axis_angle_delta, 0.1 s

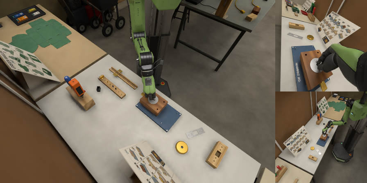R 496 -127 109, 3 13 -99, 99 -11 2, 0, tips 15 40 124, 24 55 126, 6 53 125, -10 41 61. Base. Camera 901 -270 806, -54 8 -84, 13 99 1

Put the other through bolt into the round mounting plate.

position: 0.0 0.0 0.0; rotation: 0.79 -0.07 0.60 0.2; gripper: 0.0; thumb: 0.0 0.0 0.0; index: 0.0 0.0 0.0; ring: 0.0 0.0 0.0
base: 0.0 0.0 0.0
